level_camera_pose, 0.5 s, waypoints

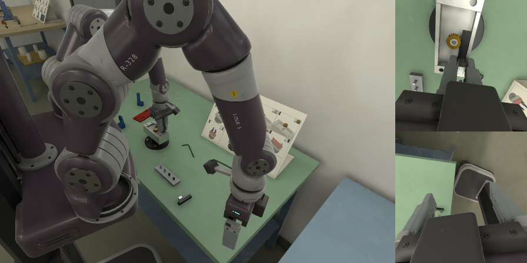R 109 516 316, 0 100 0, -47 0 -88, 94. L -143 704 918, -1 100 0, 73 0 68, 17. Base. Camera 1602, 2 62 79, 100 -3 0
R527629329500600500453500412094 L464676479499600500573500568017 B500500500

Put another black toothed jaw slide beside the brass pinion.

L465671479500600500573500568032
